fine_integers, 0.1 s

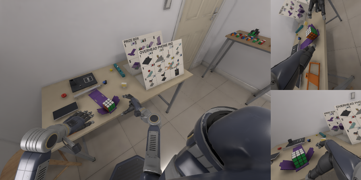R 458 -84 55, 47 69 -54, 88 -38 28, 96, tips 16 -12 123, 24 106 124, 7 106 126, -10 40 66, -21 39 60. L 393 186 49, 12 27 -95, -73 68 10, 30, tips 55 -104 74, 27 -144 97, 4 -154 102, -18 -145 97, -40 -123 85. Base. Camera 105 -28 604, 61 -24 -75, -36 -93 0
45789,-8409,5476,-20012,-15426,-13031,9600,1558,-1201,12311,2398,10595,12421,654,10632,12554,-989,3987,6565,-2143,3903,5983,39290,18642,4887,-11387,26716,3046,2951,5545,-10406,7421,2663,-14350,9697,436,-15363,10200,-1780,-14492,9713,-3985,-12270,8529,0,0,0

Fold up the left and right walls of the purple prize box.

45642,-7960,4717,-21112,-13504,-12524,9600,1535,-1179,12370,2325,10550,12494,658,10649,12551,-1005,4000,6566,-2097,3976,5949,39394,18478,4329,-11380,26721,3015,2955,5504,-10379,7422,2659,-14383,9708,481,-15338,10214,-1757,-14425,9714,-3946,-12185,8612,22,11,-1
